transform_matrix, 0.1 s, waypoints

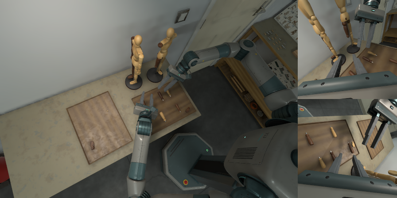R 645 -45 153, 10 58 -81, 73 51 45, 42. L 680 74 177, 50 -73 -46, -86 -50 -14, 43. Base. Camera 530 405 1028, 14 -35 -93, -73 -66 14
right matrix: -0.674 0.733 0.096 0.645 0.636 0.508 0.581 -0.045 0.377 0.452 -0.808 0.153; gripper: 0.042
left matrix: 0.127 -0.856 0.501 0.680 -0.467 -0.497 -0.731 0.074 0.875 -0.141 -0.463 0.177; gripper: 0.043
base: 0.000 0.000 0.000

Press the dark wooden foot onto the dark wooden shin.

right matrix: -0.871 0.488 0.060 0.675 0.490 0.850 0.197 0.035 0.045 0.201 -0.979 0.119
left matrix: 0.115 -0.950 0.291 0.639 -0.721 -0.281 -0.634 0.182 0.684 -0.137 -0.717 0.157
